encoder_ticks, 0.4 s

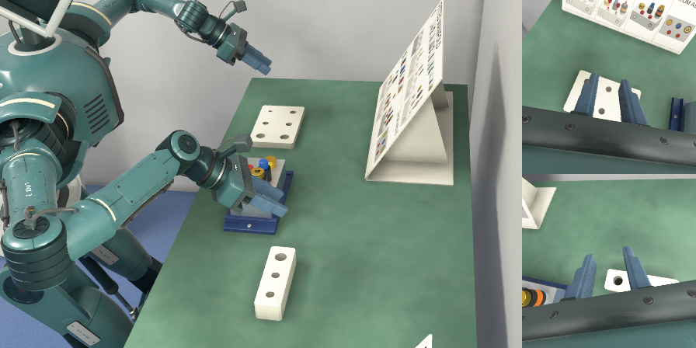R joints 106 78 -107 136 -133 60 66, 467 -267 1031, 77 8 -64, 10 -99 0, 37. L joints 75 79 -73 136 -132 64 59, 469 274 1032, 76 -8 -64, -11 -99 0, 28. Torso joints 387. Base. Camera 460 -1263 1799, -1 82 -58, 100 -4 -8
3259,2931,831,3600,533,2727,2803,37,2902,2943,1217,3590,551,2771,2719,28,387,0,0,2048

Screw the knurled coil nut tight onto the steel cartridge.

done
